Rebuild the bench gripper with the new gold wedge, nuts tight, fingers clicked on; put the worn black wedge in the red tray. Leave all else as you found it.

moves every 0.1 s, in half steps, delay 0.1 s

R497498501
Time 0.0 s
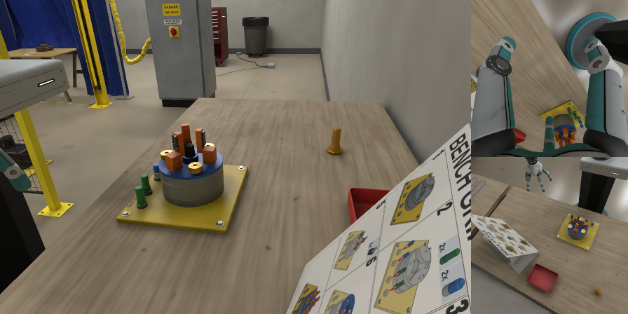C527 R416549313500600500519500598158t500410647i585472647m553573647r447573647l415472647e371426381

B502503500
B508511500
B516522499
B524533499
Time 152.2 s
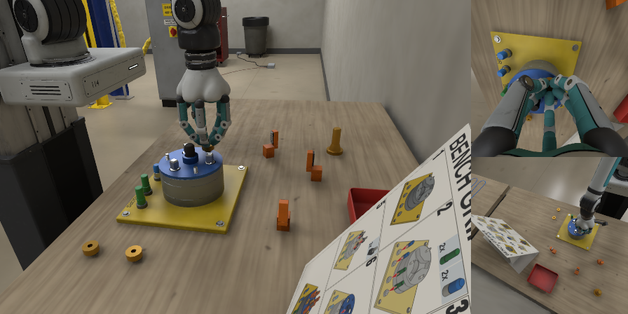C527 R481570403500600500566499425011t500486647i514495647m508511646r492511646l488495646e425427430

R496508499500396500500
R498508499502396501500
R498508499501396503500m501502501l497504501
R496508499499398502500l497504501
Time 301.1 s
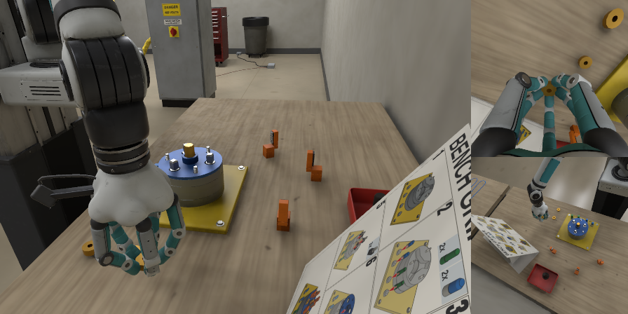C527 R464577331500600500566500575019t500482646i518495647m510513646r489514646l483495647e425442396

R514422570500476500500
R519442586500476500500
R523466598500476500500
R522484605500476500500
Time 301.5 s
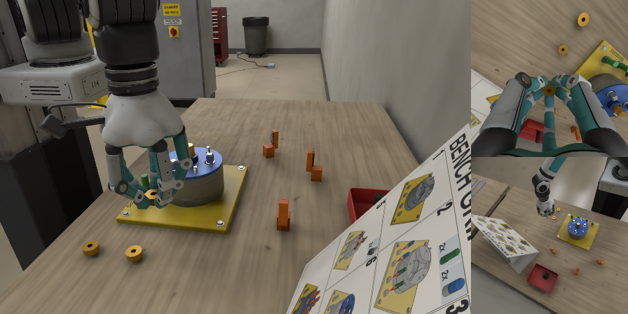C527 R468562347500600499551501586019t500482646i518495647m510513646r489514646l483495647e421431411

R522494607501478503500t500515491i478506486m487485488l523503487
R523496607502478501500
R524498605502476501500
R522498605500476500500
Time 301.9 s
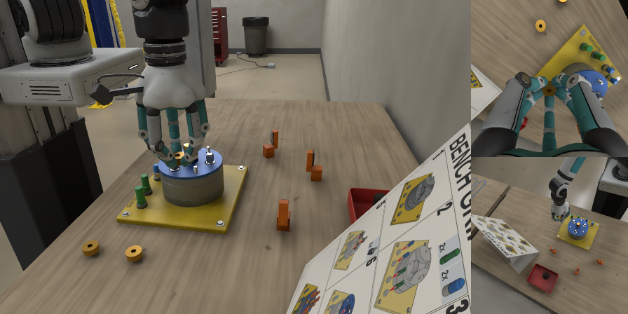C527 R474561371499600499535501594019t500482646i517495647m510513646r489514646l482495647e420427423

R522498607500478500500
R522500605502478501500
R521510596503478499500
R517520584503480499500
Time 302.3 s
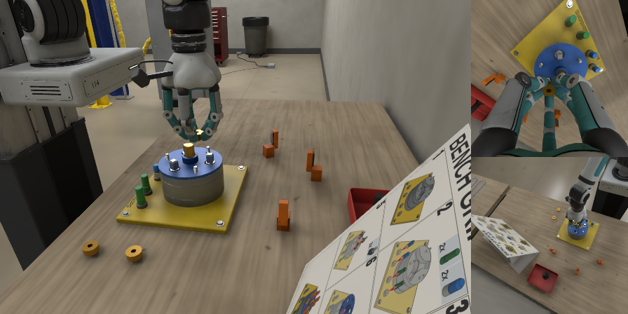C527 R478561392499600498520502598019t500482646i517495647m510513646r489514646l482495647e419425430

R509532548502488501500
R503540514
R499530497
R499512497501500498500i478505487m487486489r513485489
